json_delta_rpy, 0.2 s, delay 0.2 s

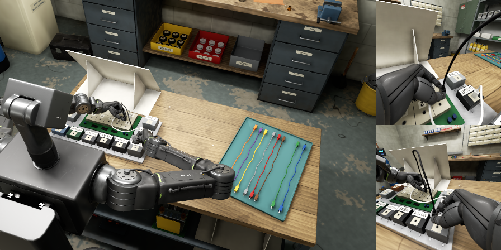R 454 -58 116, 0 71 -71, 100 1 0, 0, tips 13 31 104, 13 50 106, 6 38 53, -8 36 47, -18 35 43. L 580 53 95, -7 -69 -72, -99 14 -4, 1, tips 13 -29 105, 14 -47 106, 6 -38 53, -9 -37 47, -19 -35 42. Base. Camera -353 -486 1214, 65 16 -74, 29 -96 5

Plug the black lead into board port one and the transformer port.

{"right": {"position": {"x": 0.0, "y": -0.1, "z": -4.0}}, "left": {"position": {"x": -0.3, "y": 0.2, "z": -4.9}, "grip": 0.00}}
